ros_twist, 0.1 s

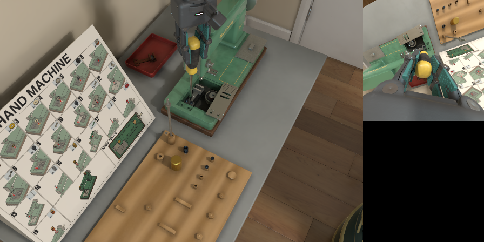R 890 10 238, 0 0 -100, 77 63 0, 28. Base. Camera 727 605 840, 17 -54 -82, -96 -29 -1

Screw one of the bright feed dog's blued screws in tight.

twist: {linear: {x: 0.001, y: 0.003, z: -0.003}, angular: {x: 0.01, y: 0.00, z: 0.36}}
gripper: {position: 0.000}
cmd_vel: {linear: {x: 0.000, y: 0.000}, angular: {z: 0.00}}
